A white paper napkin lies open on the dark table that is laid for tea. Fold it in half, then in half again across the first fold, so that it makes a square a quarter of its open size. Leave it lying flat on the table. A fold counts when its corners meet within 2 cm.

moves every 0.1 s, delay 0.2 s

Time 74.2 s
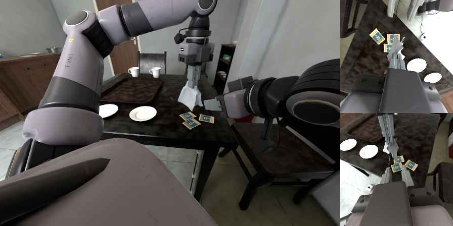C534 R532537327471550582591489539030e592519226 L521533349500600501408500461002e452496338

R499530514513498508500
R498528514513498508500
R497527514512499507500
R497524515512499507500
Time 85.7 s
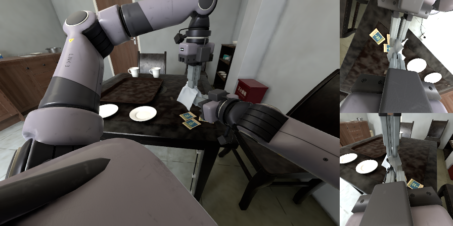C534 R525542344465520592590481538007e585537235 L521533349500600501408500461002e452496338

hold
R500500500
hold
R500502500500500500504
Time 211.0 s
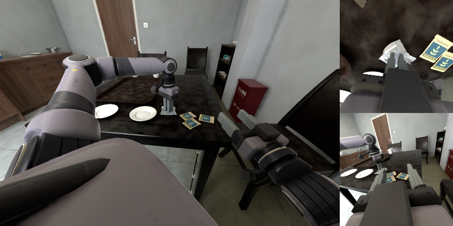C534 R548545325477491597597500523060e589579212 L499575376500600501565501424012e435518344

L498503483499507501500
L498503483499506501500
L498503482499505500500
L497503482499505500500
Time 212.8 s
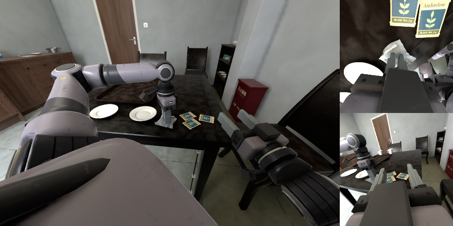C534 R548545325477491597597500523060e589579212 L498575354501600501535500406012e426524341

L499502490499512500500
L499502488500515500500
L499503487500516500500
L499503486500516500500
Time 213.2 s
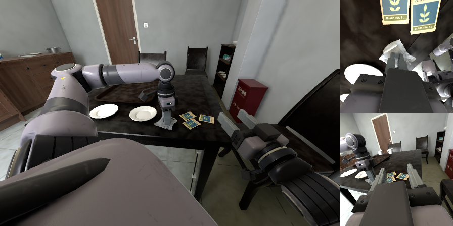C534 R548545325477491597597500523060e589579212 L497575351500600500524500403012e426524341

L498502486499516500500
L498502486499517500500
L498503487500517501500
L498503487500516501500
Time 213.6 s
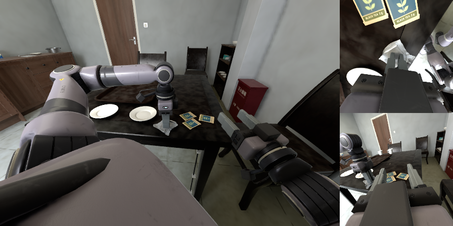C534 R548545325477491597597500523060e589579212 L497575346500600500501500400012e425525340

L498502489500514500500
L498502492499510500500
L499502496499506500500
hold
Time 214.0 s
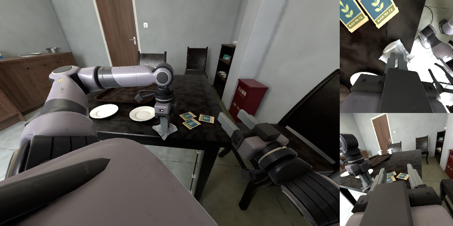C534 R548545325477491597597500523060e589579212 L497575342500600501480501402012e424526340

hold
R484503495499497500500 L499502497
R468507489497493499503 L499502495
R459508486497490499500 L499502494
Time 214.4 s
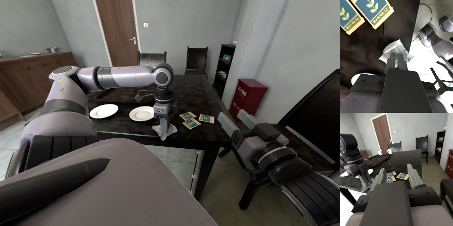C534 R547545325477491597597500523060e589579212 L496575341500600500477500403012e424526340

R460509487497490499500 L499502494
R459509486497490499500 L499502494
R460509486497490499500 L498502495
R461510487497490499500 L499502495
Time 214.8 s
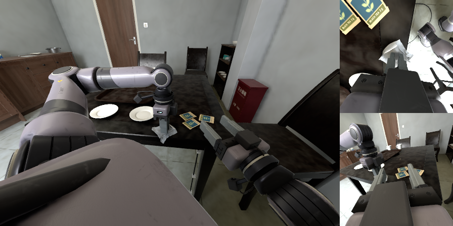C534 R531549319464496593593500536063e589579212 L496576339500600500477500403012e424526340

R463513489497490499500 L499502495
R470516493498493499500
R478519497
R485522500500499500500
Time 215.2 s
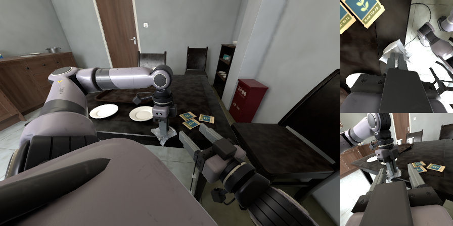C534 R515553314452500587587500548063e587578215 L496576337500600500477500403012e424527340

R489524502
R490524503
R489523503
R490524503
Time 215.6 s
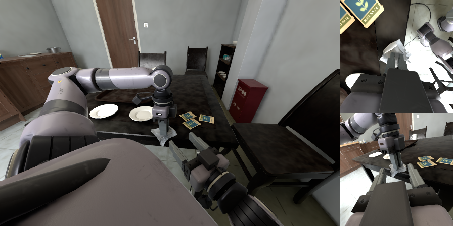C534 R509563314450500587587500550063e582584214 L496576337500600500477500403012e423527340

R491522502
R495514501
R498505501
hold
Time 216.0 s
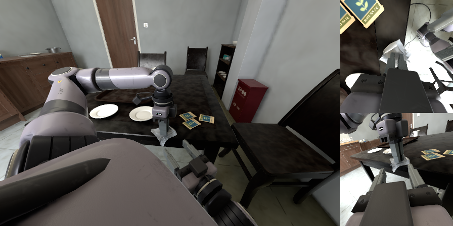C534 R505572315450500587587500550063e574592212 L496576337500600500477500403012e423527340

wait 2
L500501502
L500501504
L501501505
L501501506
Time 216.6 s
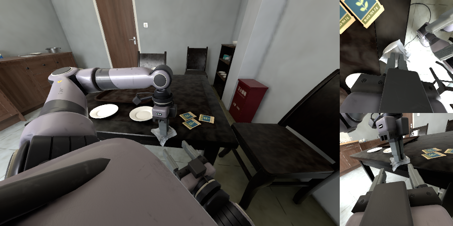C534 R505572315450500587587500550063e573593212 L496576337500600500477500403011e423527340

L501501506
R500501500 L501502506
L500502504
L500502503
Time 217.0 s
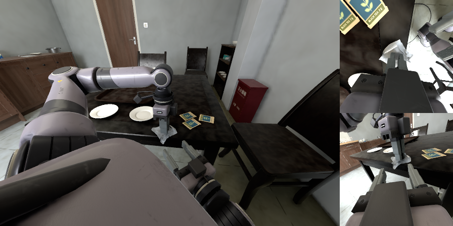C534 R505572315450500587587500550063e573593212 L496576339500600500477500403011e424526340

hold
hold
hold
L500502503
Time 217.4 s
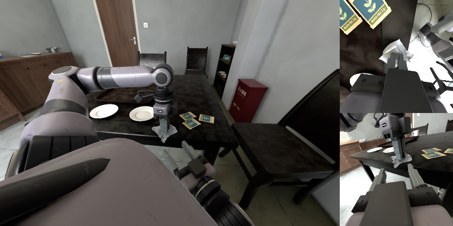C534 R505572315450500587587500550063e573593212 L496575340500600500477500403011e424526340

L501502505
L501502507
L501502507
L501502507
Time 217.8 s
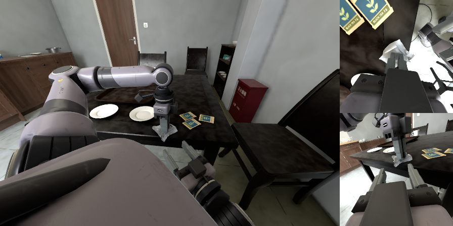C534 R505572315450500587587500550063e573593212 L497575341500600500477500403011e424526340

L501502506
L500502505
hold
hold
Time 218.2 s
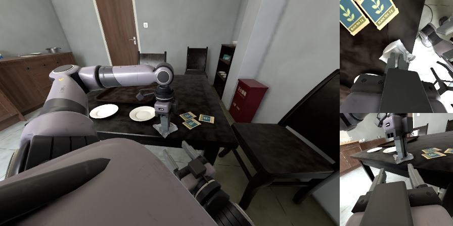C534 R505572315450500587587500550063e573593212 L497575344500600500477500403011e425525340

hold
L500502504
L501502507
L501502508
L501502508
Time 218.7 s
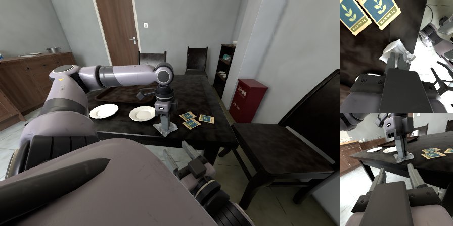C534 R505572315450500587587500550063e573593212 L497575345500600500477500403011e425525340

L501502509
L501502509
hold
hold
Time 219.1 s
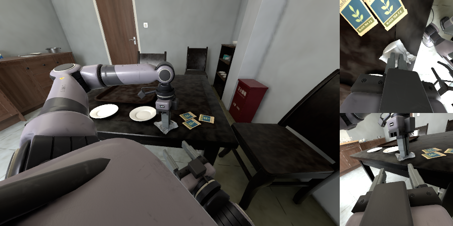C534 R505572315450500587587500550063e573593212 L498575348500600500477500403011e425524341

hold
R498492503495500497500
R496485505490500494500
R495480506488500493500e510471529
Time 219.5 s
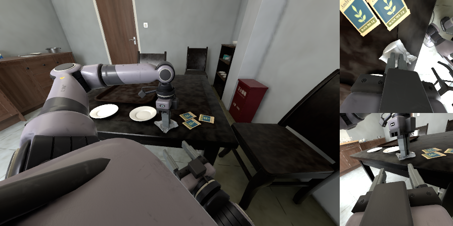C534 R505573315450501587587500550063e573593212 L498575349500600500477500403011e426524341

R495482506487500493500e507469529
R495482505487500493500
R495483505488500493500e507459528
R497489503492500495500
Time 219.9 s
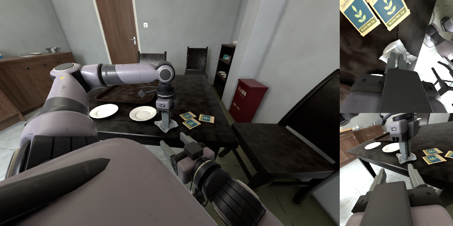C534 R502565318451521585587500550063e577582222 L498575349500600500477500403011e426524341

hold
hold
hold
R506499496 L500491501500500500506
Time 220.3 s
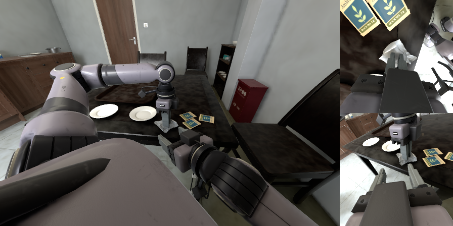C534 R501561318453531582587500550063e579571230 L498575349500600500477500403011e426524341

R513498492 L500481500500499500513
R517496490 L500478499501496498500
R515497490 L500484498502492496519
R515497490 L499492498502488494500
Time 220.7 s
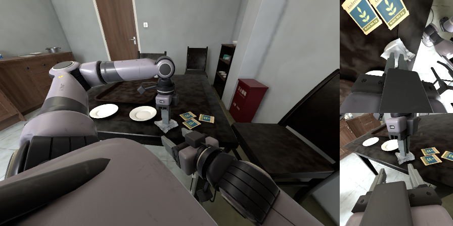C534 R505560316453531582587500550063e581570228 L498570349500600500478500403024e426523341

R516497490 L500496498502485493507
R516497490 L500498499502483492500
R515497490 L500498499502483491508
R509498494 L500498498503483491500
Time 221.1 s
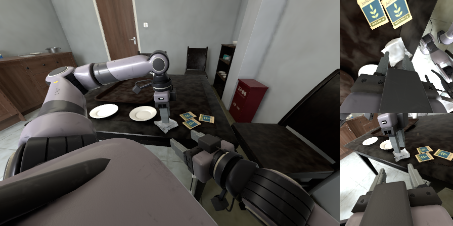C534 R511559312453531582587500550063e587569223 L498567348509600504496504400039e423526339

L500499498503484492507
L500499498502483492500
L499499498502483492508
L499499498502484492500
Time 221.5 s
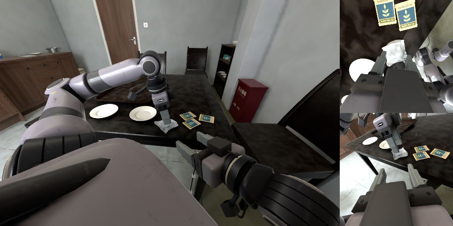C534 R514558310453531582587500550063e590568220 L498566347520597511521507403054e418535337

L500499498503484492507e494514495
L500499498503483492500
L500499498502483492508
L500499498502484491500
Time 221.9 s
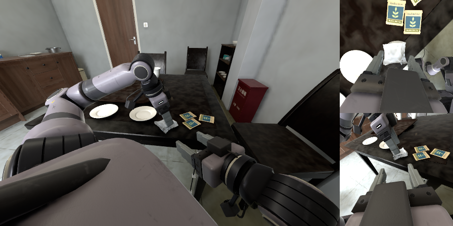C534 R514558310453531582587500550063e590568220 L497566346527594521545507411069e416542335

L500498498503484491508
L500498497503484492500
L500499498502484492500
L500500499501490495500
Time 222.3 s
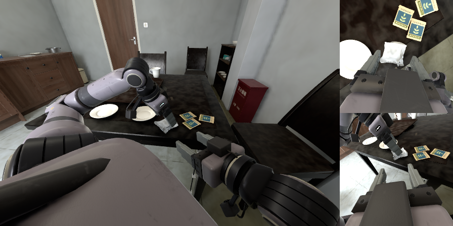C534 R514558310453531582587500550063e590569220 L497565345533589532565503424085e415547334

hold
hold
L505500500502507498500
L510501501504513495500
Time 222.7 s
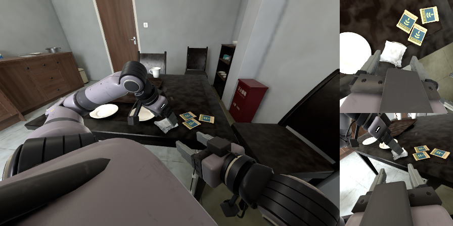C534 R514558310453531582587500550063e590569220 L497565345534586537574500433085e414549333

L512502501505516493500
L513502500505516493500e495520489
L513501500505515493500e494517489
L513501500505515493500
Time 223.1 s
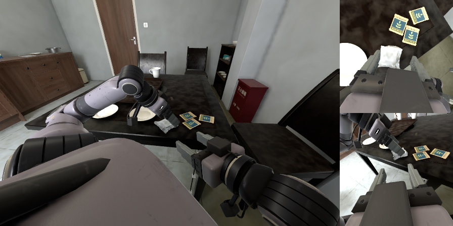C534 R514558310453531582587500550063e590569220 L501565345546582534561499421085e413555330

L512501501505516493500
L512502501505515493500
L507501500503509495500
L503500500501503498500
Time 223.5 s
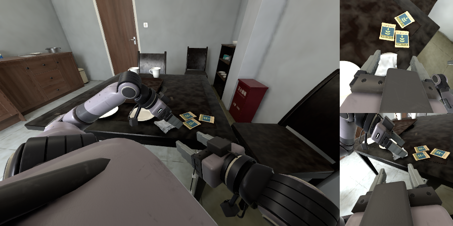C534 R514558310453531582587500550063e590568220 L506566346561574528541500409085e412562326

hold
L500500500
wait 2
L494501500495496507489
L488501501490492514478
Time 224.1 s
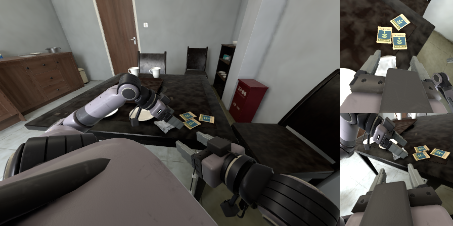C534 R514558310453531582587500550063e590569220 L508566346565572526537500407085e411565324

L485501502489490517500
L484501501488489517467
L485501501488489517500
L485501501488489517474
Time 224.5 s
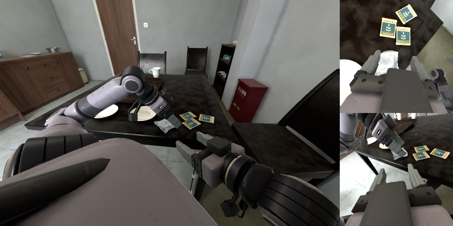C534 R514558310453531582587500550063e590569220 L504566346550583523545497411085e413555330

L486501501488489517500
L487501501488490517490
L488502501488490517500
L489503501489490516497
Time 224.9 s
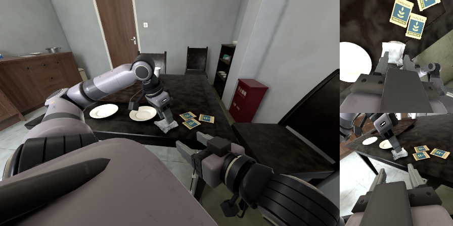C534 R514558310453531582587500550063e590569220 L498567346525596513560495420042e416541336

L490507501492493511500
L491510501496496506500
L493508500
hold
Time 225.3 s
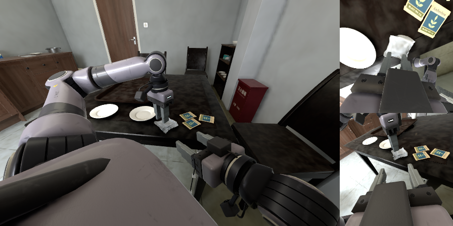C534 R514558310453531582587500550063e590569220 L493568347503600500571498430029e421529339

L500500500500500500500
hold
hold
hold
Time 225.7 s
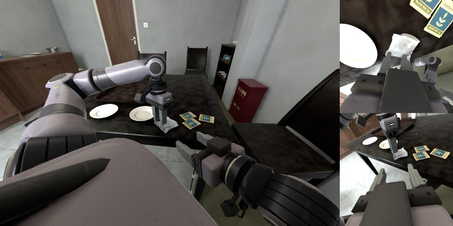C534 R514558310453531582587500550063e590569220 L491570347501600499572498431029e421531339

L501504500
L501509500
L501511500
L500510500
L500508500
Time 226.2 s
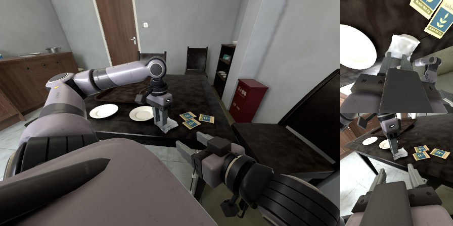C534 R514558310453531582587500550063e590568220 L492572347501600499572498431029e421531339

L500507500
L500504500
L500504500
hold
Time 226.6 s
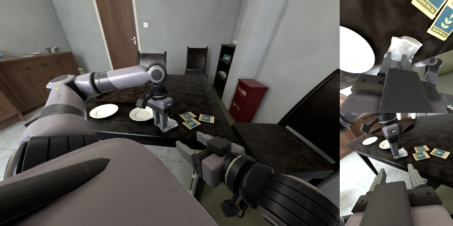C534 R514558310453531582587500550063e590569220 L492575347501600499572498431029e420532339

L500504500500500500500
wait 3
L500500500500500500500
hold
R500500500 L500501500
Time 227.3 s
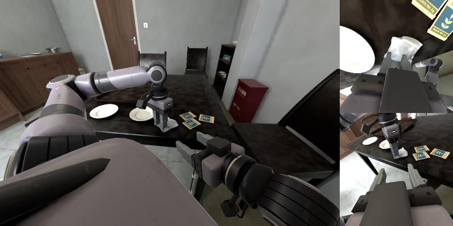C534 R514558310453531582587500550063e590569220 L492575347501600500572499431029e420532339

hold
L500501500500500500504
L500503500499500500500
L500503500499500500507
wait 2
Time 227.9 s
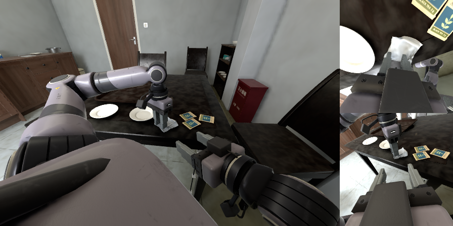C534 R514558310453531582587500550063e590569220 L492575347501600500572499431029e420532339

hold
L499504500500500500504
hold
L499503500499500500504
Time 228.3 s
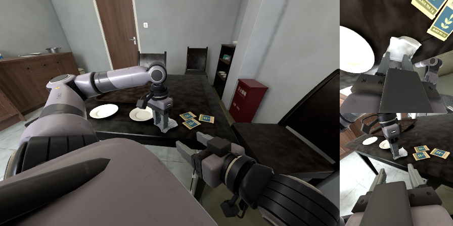C534 R514558310453531582587500550063e590569220 L492575347501600500572499431039e420532339

hold
hold
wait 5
L499504500500500501500
L499505500501500501500
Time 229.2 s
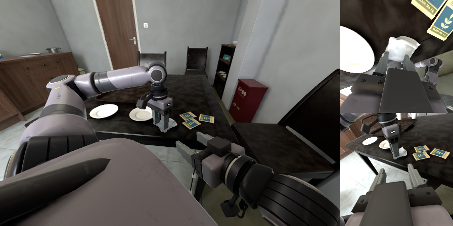C534 R514558310453531582587500550063e590569220 L492575347501600499572499431042e420532339

hold
hold
L499504501499500501500
hold
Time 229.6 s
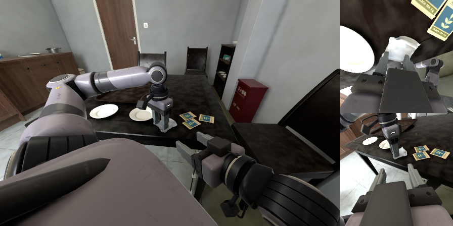C534 R514558310453531582587500550063e590569220 L492575347500600501572501431042e420532339

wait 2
L499502500
L499498500
L500493500
L501488501
